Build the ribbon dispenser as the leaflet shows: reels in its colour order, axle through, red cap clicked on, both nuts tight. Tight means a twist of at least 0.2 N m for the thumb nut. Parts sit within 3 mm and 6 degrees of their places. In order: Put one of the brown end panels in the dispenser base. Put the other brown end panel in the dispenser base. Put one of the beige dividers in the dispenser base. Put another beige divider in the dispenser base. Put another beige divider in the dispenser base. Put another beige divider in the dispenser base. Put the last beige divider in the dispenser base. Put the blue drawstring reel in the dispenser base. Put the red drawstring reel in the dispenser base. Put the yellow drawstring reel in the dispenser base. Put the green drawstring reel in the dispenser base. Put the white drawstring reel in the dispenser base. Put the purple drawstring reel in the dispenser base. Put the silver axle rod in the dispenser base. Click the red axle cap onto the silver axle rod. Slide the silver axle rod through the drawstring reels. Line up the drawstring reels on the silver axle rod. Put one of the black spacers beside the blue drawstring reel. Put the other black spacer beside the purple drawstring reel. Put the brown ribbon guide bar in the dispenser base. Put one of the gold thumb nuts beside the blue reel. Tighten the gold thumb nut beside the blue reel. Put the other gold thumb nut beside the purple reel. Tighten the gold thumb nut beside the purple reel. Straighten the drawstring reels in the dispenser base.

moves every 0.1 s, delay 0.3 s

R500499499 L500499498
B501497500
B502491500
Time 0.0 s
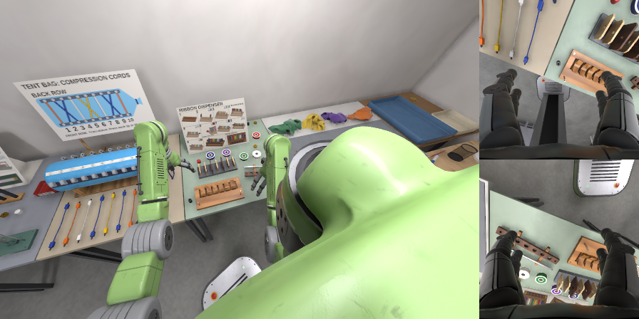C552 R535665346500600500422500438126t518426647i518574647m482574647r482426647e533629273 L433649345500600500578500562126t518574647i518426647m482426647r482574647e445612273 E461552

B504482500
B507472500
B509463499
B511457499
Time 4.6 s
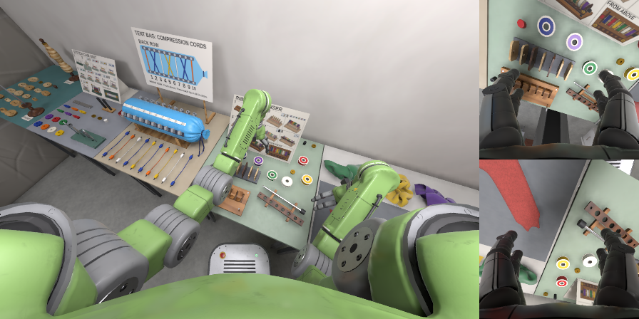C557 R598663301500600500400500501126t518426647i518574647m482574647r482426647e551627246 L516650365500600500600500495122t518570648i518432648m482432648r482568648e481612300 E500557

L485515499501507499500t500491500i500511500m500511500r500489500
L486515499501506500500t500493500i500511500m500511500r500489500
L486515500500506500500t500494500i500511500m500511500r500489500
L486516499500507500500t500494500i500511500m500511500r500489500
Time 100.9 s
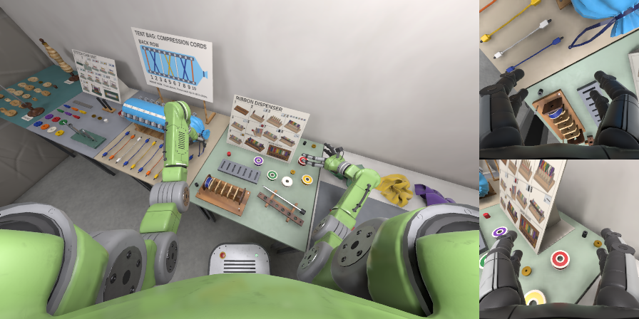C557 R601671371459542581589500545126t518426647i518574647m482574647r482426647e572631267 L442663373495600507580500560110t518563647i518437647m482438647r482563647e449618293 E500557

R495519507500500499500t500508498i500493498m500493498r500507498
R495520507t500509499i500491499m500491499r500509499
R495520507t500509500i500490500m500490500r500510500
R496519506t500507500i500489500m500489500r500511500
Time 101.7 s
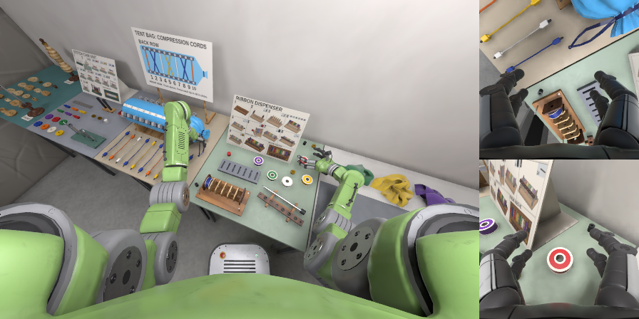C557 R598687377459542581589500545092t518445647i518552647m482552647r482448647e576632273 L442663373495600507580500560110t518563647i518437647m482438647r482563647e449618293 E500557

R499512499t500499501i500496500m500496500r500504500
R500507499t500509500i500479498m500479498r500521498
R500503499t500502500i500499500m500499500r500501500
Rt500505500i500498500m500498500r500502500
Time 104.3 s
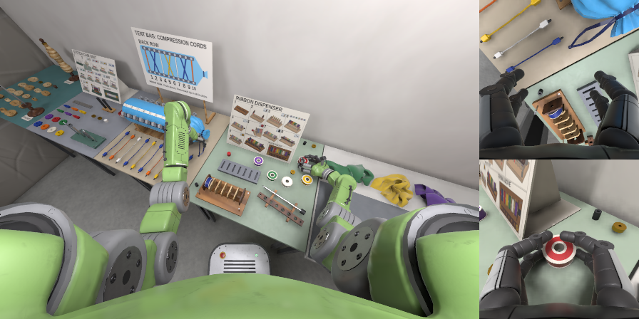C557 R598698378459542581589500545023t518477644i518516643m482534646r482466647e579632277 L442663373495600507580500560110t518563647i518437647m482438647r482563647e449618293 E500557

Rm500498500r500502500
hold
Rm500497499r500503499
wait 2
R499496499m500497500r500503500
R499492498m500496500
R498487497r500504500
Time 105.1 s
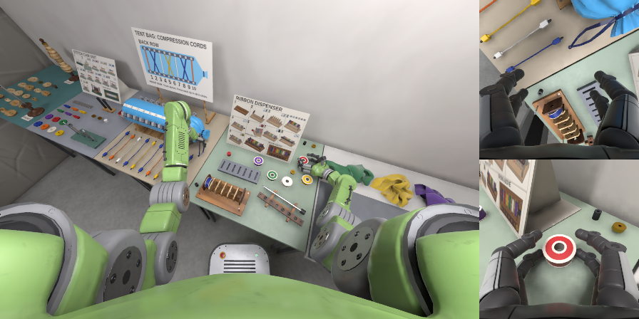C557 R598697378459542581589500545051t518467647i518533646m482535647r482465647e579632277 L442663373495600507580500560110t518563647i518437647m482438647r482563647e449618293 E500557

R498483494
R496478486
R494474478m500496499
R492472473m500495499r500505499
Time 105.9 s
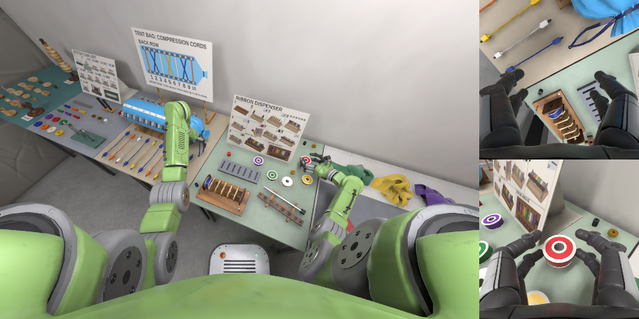C557 R595683368460543581589499545051t518466647i518533646m482534647r482465647e567635262 L442663373495600507580500560110t518563647i518437647m482438647r482563647e449618293 E500557

R482493492503488491500m500495499
R481496495504487490500r500506499 L500499499
R481497496504487489500m500494499
R481498495504486489500
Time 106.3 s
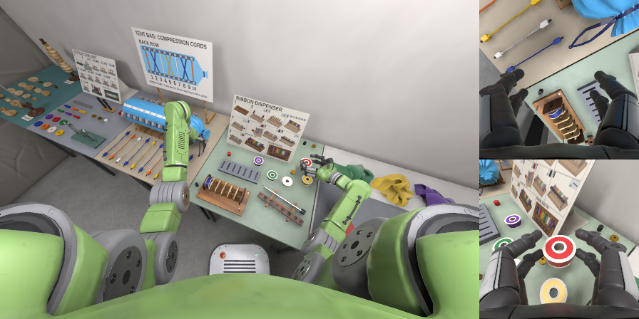C557 R590676360457544579586493551051t518466647i518533646m482534647r482466647e563635258 L442663373495600507580500560110t518563647i518437647m482438647r482563647e450618294 E500557

R480498495504486489500
R481498495503487489500
R481498496503487489500
R481498495504486489500r500507499
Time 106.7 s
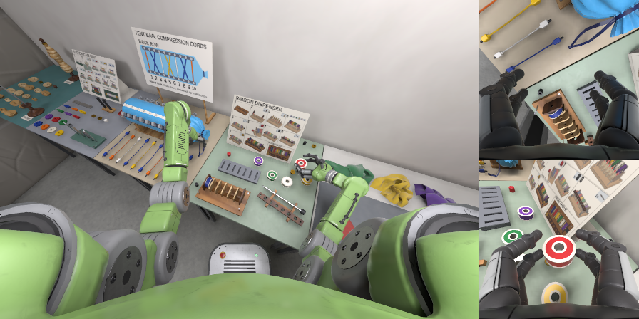C557 R581675358449548571570475567051t518466647i518533646m482534646r482466647e561635257 L442663373495600507580500560110t518563647i518437647m482438647r482563647e450618293 E500557

R480498495504486489500
R481498495504487489500m500493499
R481497495505487490500
R480497495505486491500
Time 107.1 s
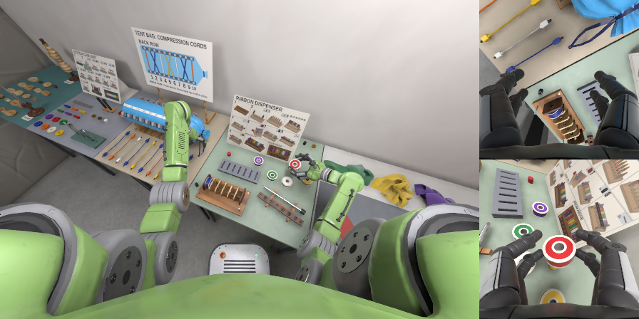C557 R572675356444554563550461578051t518466647i518533646m482534646r482466647e559635256 L442663373495600507580500560110t518563647i518437647m482438647r482563647e450618293 E500557

R480498494505485491500
R480498495505486491500
R481498495506486490500
R481498495506486490500r500508499
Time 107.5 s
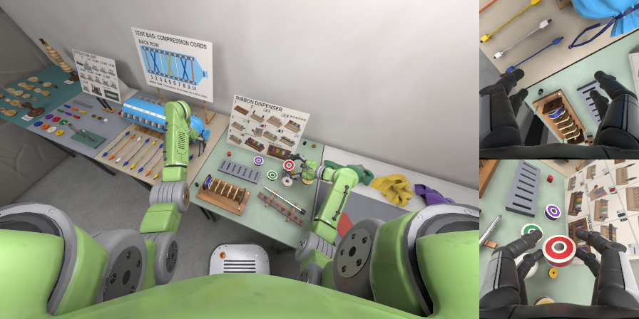C557 R564674354441559555526449582051t518466647i518533646m482534647r482466647e558635256 L442663373495600507580500560110t518563647i518437647m482438647r482563647e450618293 E500557

R481498495506486491500
R481498495505486491500
R480499495505486491500m500492500
R480499495506486491500
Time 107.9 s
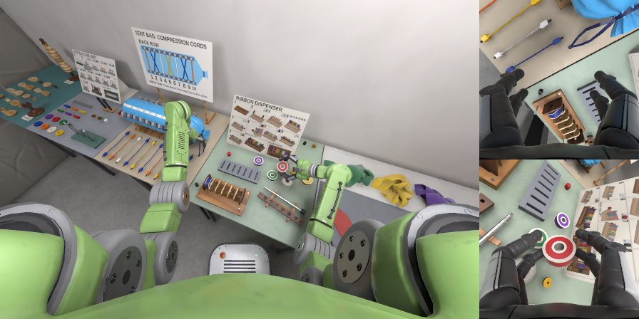C557 R555674352439563548501440580051t518466647i518533646m482534647r482466647e556635255 L442663373495600507580500560110t518563647i518437647m482438647r482563647e450618293 E500557

R480498495506486491500
R480497494506485492500m500492499r500508499
R480498494506485493500
R481499495506486493500m500492498
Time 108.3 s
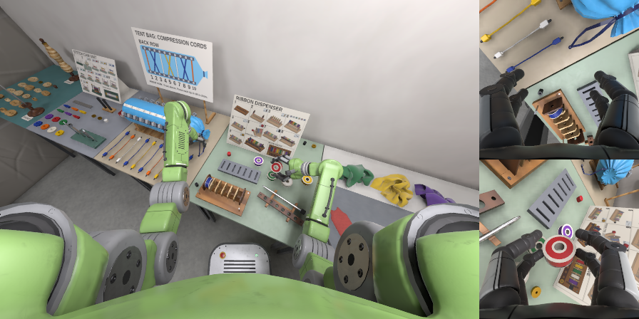C557 R548674351439568541479436574051t518466647i518533646m482534647r482466647e555635254 L442663373495600507580500560110t518563647i518437647m482438647r482563647e450618293 E500557

R481499496506486492500
R480498496507485492500
R480498496507485493500m500492498r500509499
R480498495506485493500
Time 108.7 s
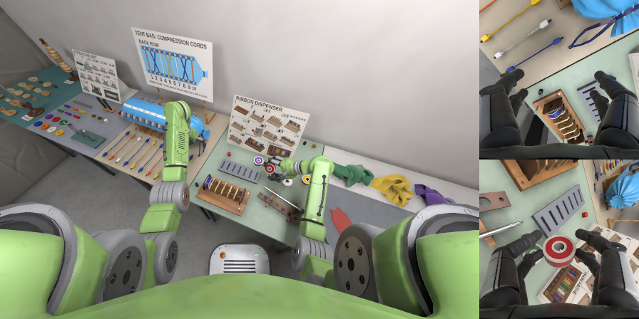C557 R538673348440572533454434559051t518466647i518533646m482534647r482466647e554635254 L442663373495600507580500560110t518563647i518437647m482438647r482563647e450618293 E500557

R480498494506485493500
R480498494507485493500
R481498495507486493500
R481498495507486493500r500510498
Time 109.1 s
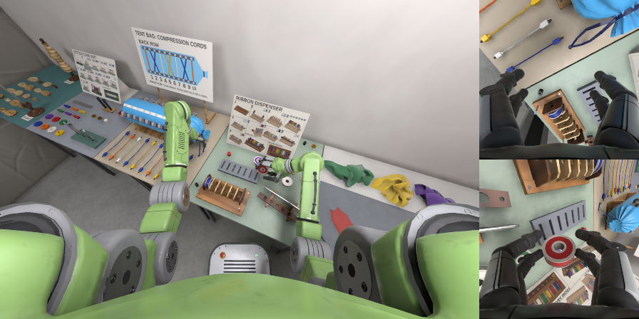C557 R530673347442576527435436540051t518466647i518533646m482534647r482466647e553635254 L442663373495600507580500560110t518563647i518437647m482438647r482563647e450618293 E500557

R481498495506485493500
R481498495506485493500
R481498495507485494500
R481498494507485495500
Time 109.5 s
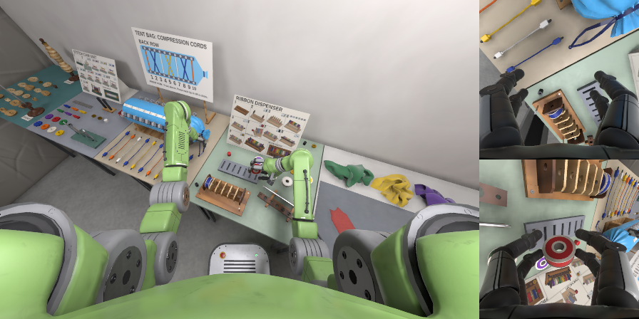C557 R521673345445580523421441518051t518466647i518533646m482534647r482466647e552635255 L442663373495600507580500560110t518563647i518437647m482438647r482563647e450618293 E500557

R481498495507485494500
R480498495507485494500
R480498494507484494500
R481498494507485494500m500491498
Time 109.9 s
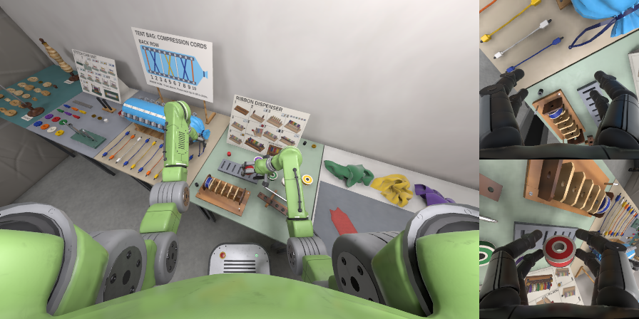C557 R514672343447583519415447497051t518466647i518533646m482534647r482466647e551636255 L442663373495600507580500560110t518563647i518437647m482438647r482563647e450618293 E500557

R481498494507485494500
R480498494507485495500r500510498
R480498494507485495500m500491499
R480498495506485495500
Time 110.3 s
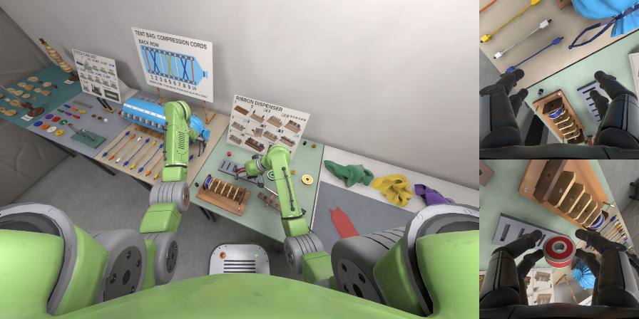C557 R504672341452586516414459469051t518466647i518533646m482534646r482466647e549636257 L442663373495600507580500560110t518563647i518437647m482438647r482563647e450618293 E500557

R480498495506485494500
R480498494507484495500
R480498493507484495500
R480498494507485495500m500490498
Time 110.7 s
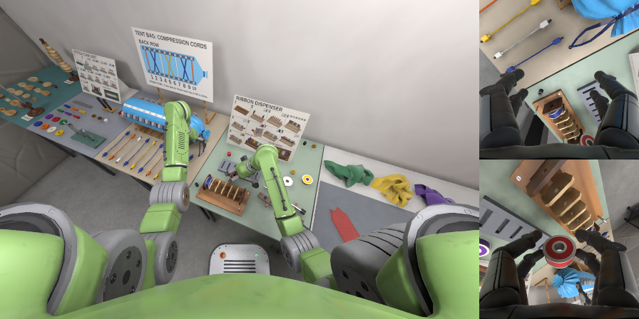C557 R496671339456589514421470446051t518466647i518533646m482534647r482467646e546635260 L442663373495600507580500560110t518563647i518437647m482438647r482563647e450618293 E500557

R480498494507485495500
R480499494507484495500m500489498
R481499495507484495500
R482500495507485495500
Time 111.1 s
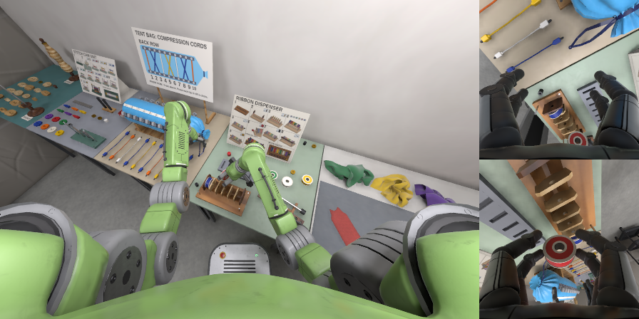C557 R487671337460591514434482427051t518466647i518533646m482534647r482467646e544635261 L442663373495600507580500560110t518563647i518437647m482438647r482563647e450618293 E500557

R482500495506486496500
R486504495505489497500
R491508497504493498500
R496510497m500489499
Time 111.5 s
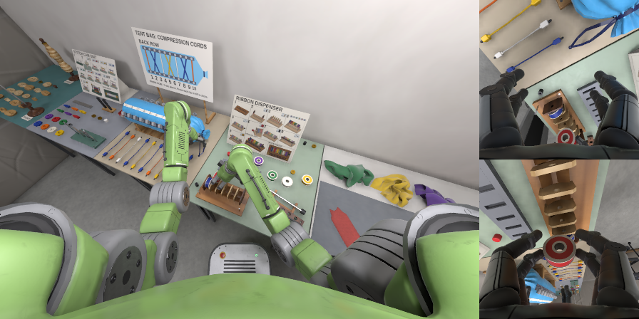C557 R479671335465592514452495412051t518466647i518533646m482534646r482467646e540635263 L442663373495600507580500560110t518563647i518437647m482438647r482563647e450618293 E500557

R500508498500499500500
R500504499
Rm500488498
R501499499
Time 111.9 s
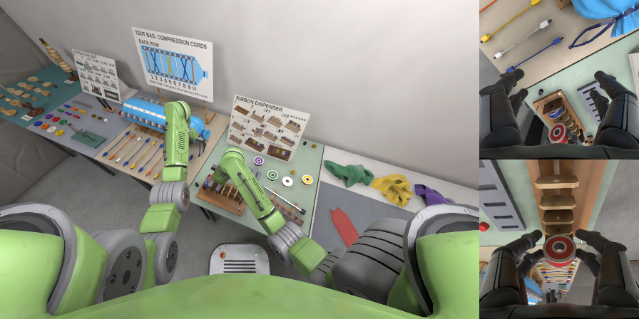C557 R475675334466593515460500408051t518466647i518533646m482534647r482467646e539636263 L442663373495600507580500560110t518563647i518437647m482438647r482563647e450618293 E500557

Rr500509499
hold
hold
R501500499
R502500499r500510498
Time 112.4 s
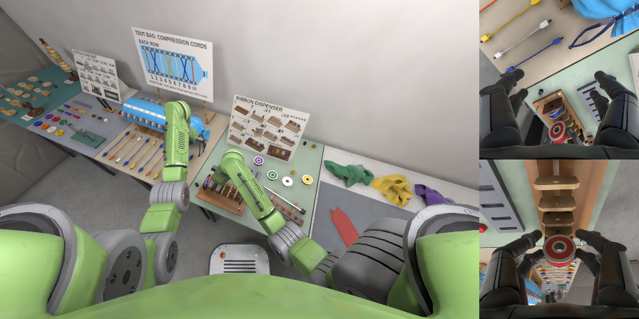C557 R475675334466593514460500408051t518466647i518533646m482534647r482466646e539636263 L442663373495600507580500560110t518563647i518437647m482438647r482563647e450618293 E500557

hold
Rr500511498
hold
Rm500489497
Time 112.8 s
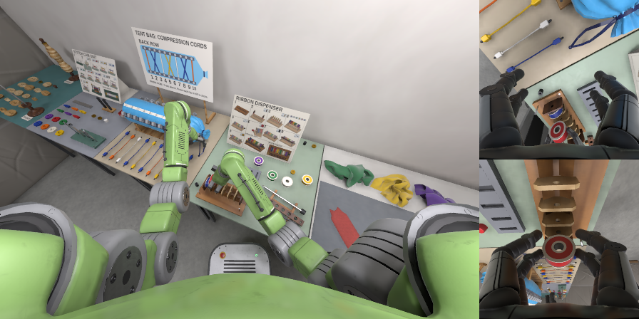C557 R475676334466593514460500408051t518466647i518533646m482533647r482466647e539636263 L442663373495600507580500560110t518563647i518437647m482438647r482563647e450618293 E500557

R501502499
R501507499501500500500
R501511499
R501514499
R501515499m500490498
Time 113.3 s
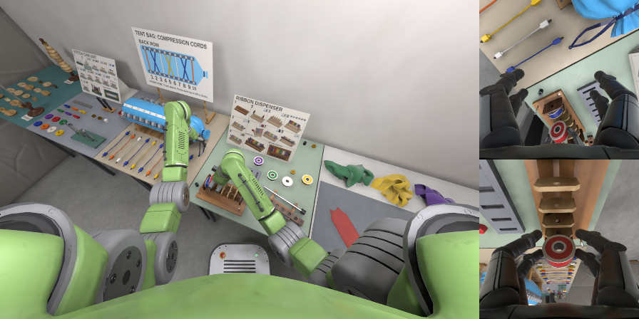C557 R475677334466593515460500408051t518466647i518533646m482533646r482466647e540636263 L442663373495600507580500560110t518563647i518437647m482438647r482563647e450618293 E500557

R501516499r500512497
R500515499
R500513499
R500510500
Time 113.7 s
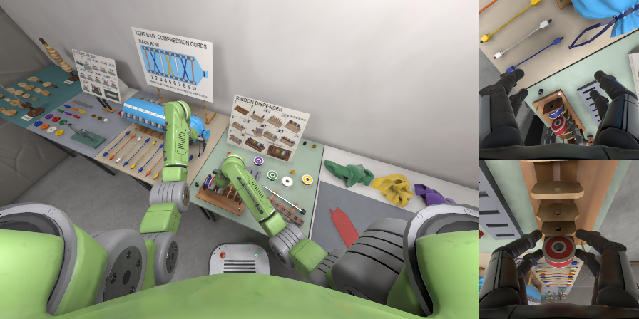C557 R476683334466593515461500408051t518466647i518533646m482533646r482466647e540637262 L442663373495600507580500560110t518563647i518437647m482438647r482563647e450618293 E500557

R501508499r500511498
R501506499
R501504499
R501502499
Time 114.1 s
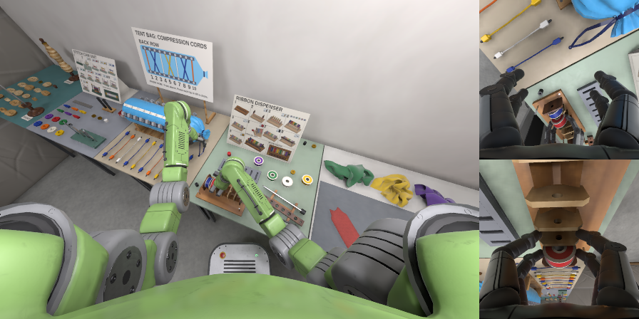C557 R475689334466593515461500408051t518466647i518533646m482534646r482466646e541638261 L442663373495600507580500560110t518563647i518437647m482438647r482563647e450618293 E500557

R501501499
hold
Rm500489499
hold
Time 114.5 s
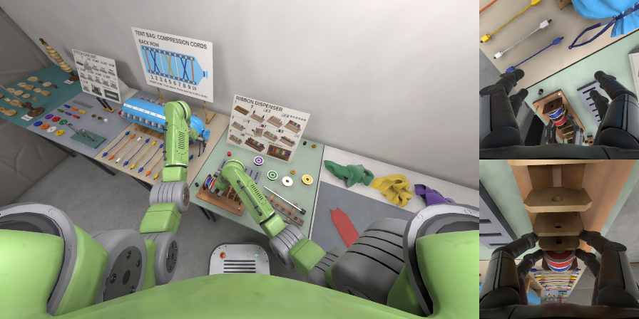C557 R475690334466593515460500408051t518466647i518533646m482534646r482466646e541638261 L442663373495600507580500560110t518563647i518437647m482438647r482563647e450618293 E500557

Rr500511499
R500500499
R500501499m500488498
hold
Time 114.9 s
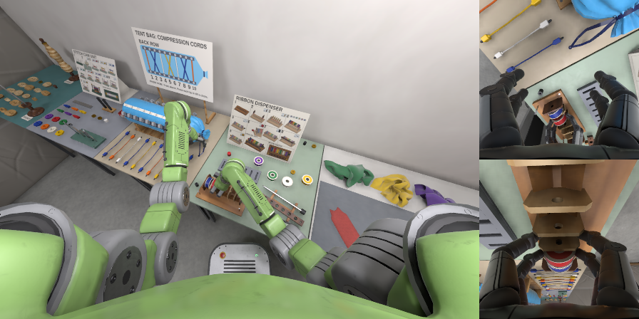C557 R475690334466593515460500408051t518466647i518533646m482534647r482466646e541639261 L442663373495600507580500560110t518563647i518437647m482438647r482563647e450618293 E500557

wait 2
Rt500495499i500505500m500494498r500506498
Rt500492500i500509500m500499499r500501499
Rm500500499r500500499
Rm500502499r500499499
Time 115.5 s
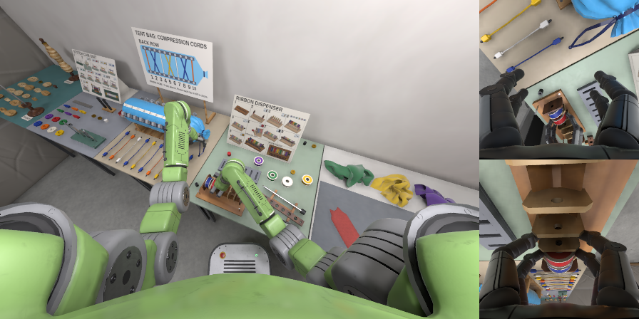C557 R475691334466593515460500408051t518466647i518533646m482534647r482466647e541639261 L442663373495600507580500560110t518563647i518437647m482438647r482563647e450618293 E500557

Rt500498500m500502500r500498500
Rm500503500r500497500
R501500499m500505500r500495500
Rm500505500r500495500
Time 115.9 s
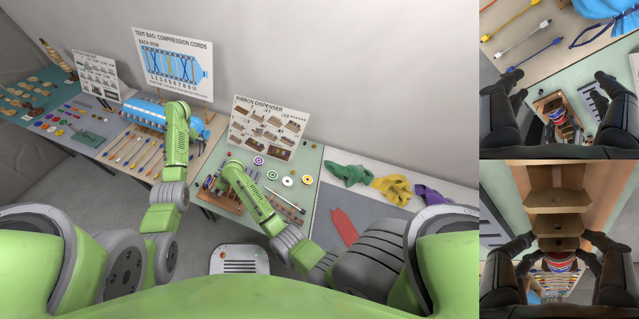C557 R475691334466593515460500408067t518459647i518542646m482536646r482465646e541639261 L442663373495600507580500560110t518563647i518437647m482438647r482563647e450618293 E500557

hold
hold
R500495499m500501501
R500490500
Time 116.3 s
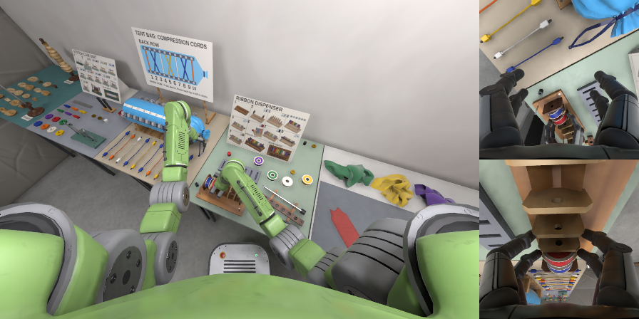C557 R475691334466593515460500408068t518458647i518542646m482540646r482460646e541639261 L442663373495600507580500560110t518563647i518437647m482438647r482563647e450618293 E500557

R501485499
R501481498
R501475499
R503472499499501500500
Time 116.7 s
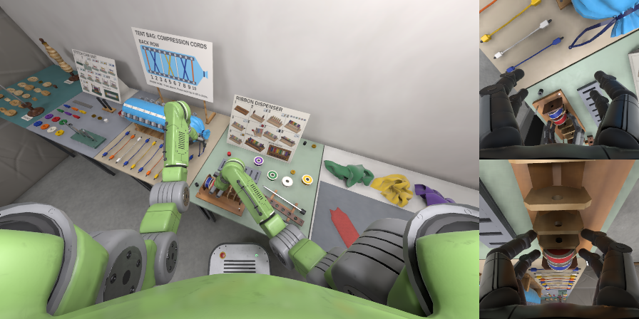C557 R475688334466593515460501408068t518458647i518542646m482542647r482459646e541638261 L442663373495600507580500560110t518563647i518437647m482438647r482563647e450618293 E500557

R508477500498505502500
R512484501497509504500
R516492500495513505500
R518496500494515505500
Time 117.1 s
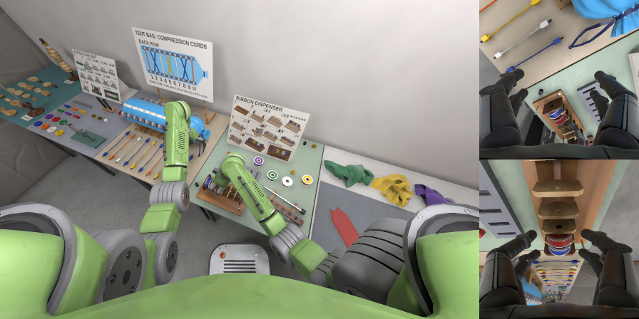C557 R476678334465593515459500409068t518458647i518542646m482542647r482459646e541636262 L442663373495600507580500560110t518563647i518437647m482438647r482563647e450618293 E500557

R519499501494515506500
R519500502495516506500
R519500502495516506500
R519500501495516506500
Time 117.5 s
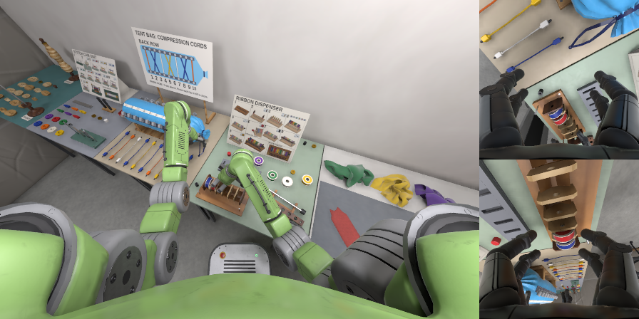C557 R482675335462591516444491417068t518458647i518542646m482542647r482459646e543636260 L442663373495600507580500560110t518563647i518437647m482438647r482563647e450618293 E500557

R519500501495515506500
R518500501495515506500
R518500501494516506500
R520501501494516506500
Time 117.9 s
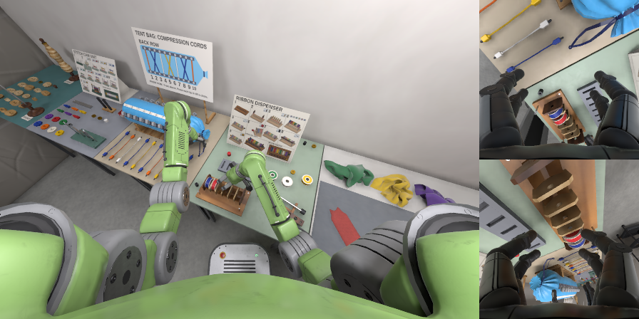C557 R491675336457588519426478436068t518458647i518542646m482542647r482459646e548637254 L442663373495600507580500560110t518563647i518437647m482438647r482563647e450618293 E500557

R520500502495516506500
R519500501495515506500
R519500501495515507500
R519500500495516507500
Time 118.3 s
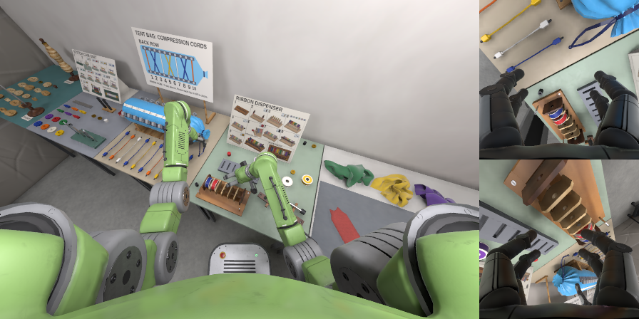C557 R498675337454586521417467455068t518458647i518542646m482542647r482459646e550637251 L442663373495600507580500560110t518563647i518437647m482438647r482563647e450618293 E500557

R519499500495516507500
R520500500495515507500
R520501500495515507500
R519501501495515507500
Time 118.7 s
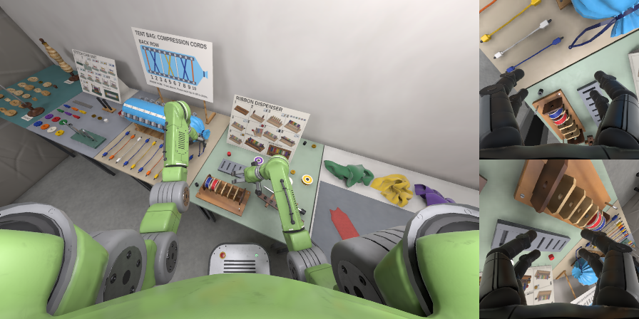C557 R507675338450583526413454481068t518458647i518542646m482542647r482459646e551637246 L442663373495600507580500560110t518563647i518437647m482438647r482563647e450618293 E500557

R519500501495515507500
R518500501495515507500
R518500501495516507500
R518500501495516507500
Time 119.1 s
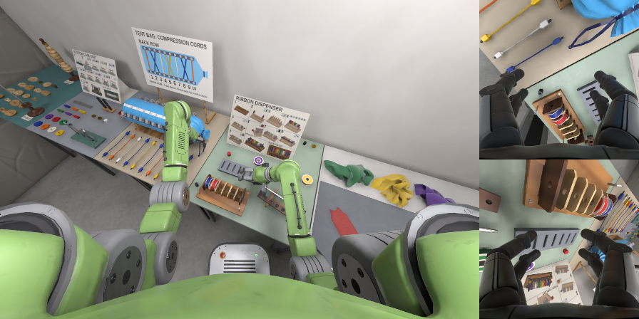C557 R515675339448579531417444504068t518458647i518542646m482542647r482459646e551637242 L442663373495600507580500560110t518563647i518437647m482438647r482563647e450618294 E500557

R518500500495515508500
R517500500495515508500
R518501500495515508500
R518500501496515508500
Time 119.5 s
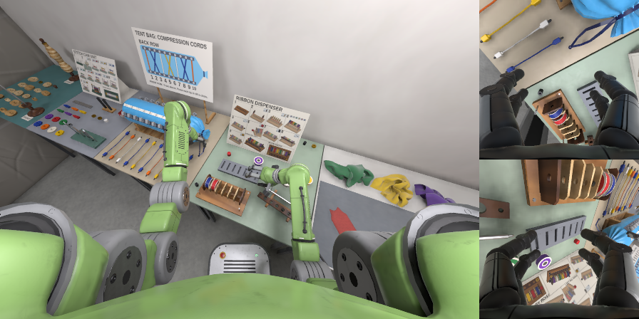C557 R522675339447577537426437525068t518458647i518542646m482542647r482459646e551637240 L442663373495600507580500560110t518563647i518437647m482438647r482563647e450618294 E500557

R519500501496515509500
R518500500496514509500
R518501500496514508500
R518500500496515508500
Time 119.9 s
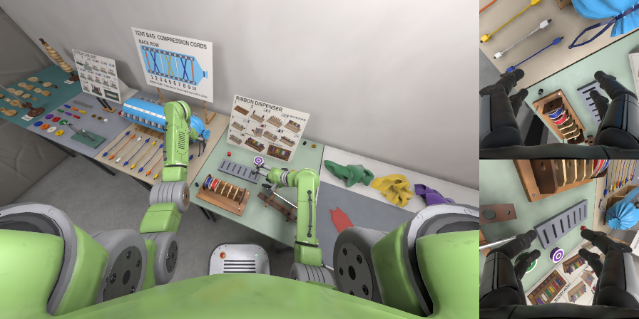C557 R531675340447572544445431546068t518458647i518542646m482542647r482459646e549636237 L442663373495600507580500560110t518563647i518437647m482438647r482563647e450618294 E500557

R518500500496515509500
R518501500495515509500
R518501501495515509500
R519500501496515509500
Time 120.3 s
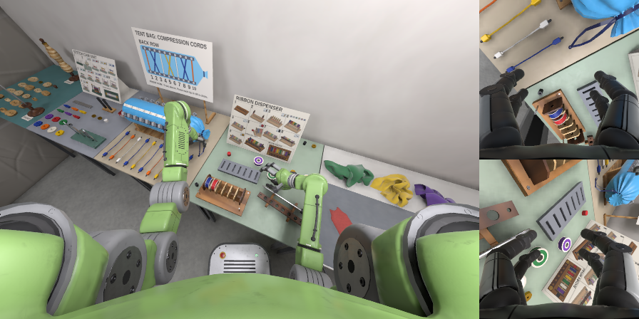C557 R538675341448569550463428559068t518458647i518542646m482542647r482459646e548636235 L442663373495600507580500560110t518563647i518437647m482438647r482563647e450618294 E500557

R519500501497515509500
R518500500497514509500
R518500500497514509500
R518500500497514510500
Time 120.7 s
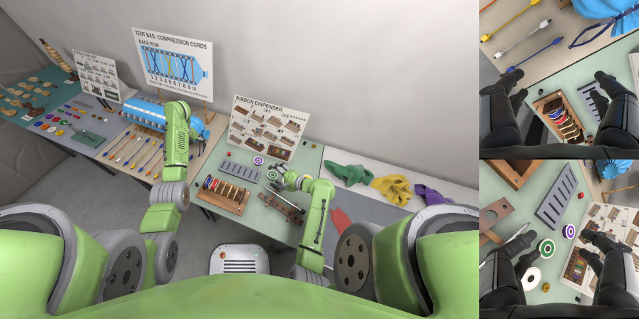C557 R547676342451565558491430570068t518458647i518542646m482542647r482459646e546636235 L442663373495600507580500560110t518563647i518437647m482438647r482563647e450618294 E500557

R517500500497514510500
R517500501498514510500
R518500501498514510500
R518499501498515511500
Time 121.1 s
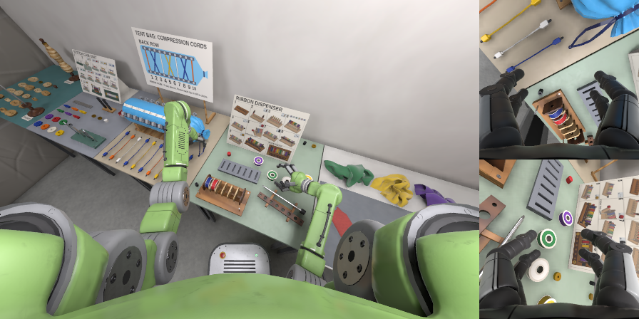C557 R554676342454561564513433573068t518458647i518542646m482542647r482459646e545635235 L442663373495600507580500560110t518563647i518437647m482438647r482563647e450618294 E500557

R517499501497515510500
R517499500497514510500
R517500500498514510500
R517500501498515511500m500501500r500499501
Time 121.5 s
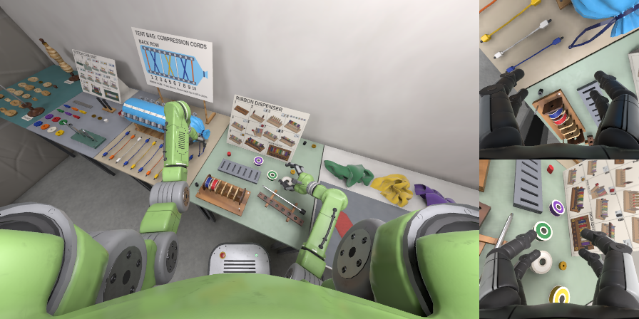C557 R563676343460556573542441569068t518458647i518542646m482542647r482459646e543635235 L442663373495600507580500560110t518563647i518437647m482438647r482563647e450618294 E500557

R518500501498514511500
R519500500499513510500t500499499i500501500r500498500
R519501500500514511500t500499500m500501500
R518501500500514511500t500498500i500502500m500502500r500498500
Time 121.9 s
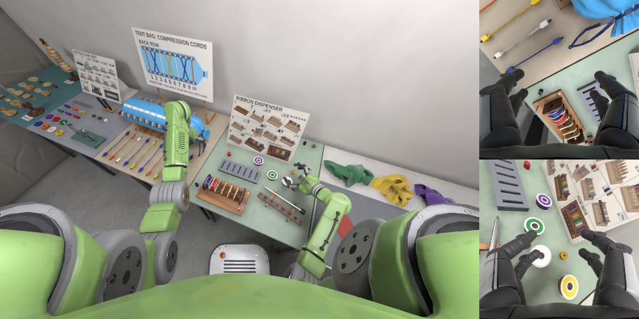C557 R570676344467553578565452560068t518458647i518542646m482542647r482458647e543635236 L442663373495600507580500560110t518563647i518437647m482438647r482563647e450618294 E500557

R517500501500514511500
R517500500501514511500t500498500i500502500m500502500r500498500
R517500500501514511500t500499500i500502500
R517500501500514512500t500498500i500502500m500502500r500498500
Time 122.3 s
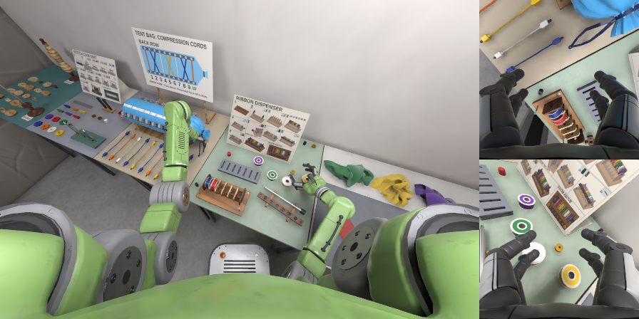C557 R578676345474549583580463547070t518457647i518543646m482543647r482457647e542635236 L442663373495600507580500560110t518563647i518437647m482438647r482563647e450618294 E500557

R518500501500514512500t500499500
R518500501500513511500t500498500i500502500m500502500r500498500
R518500501501513511500r500499500
R517502501501513510500m500502500r500499500
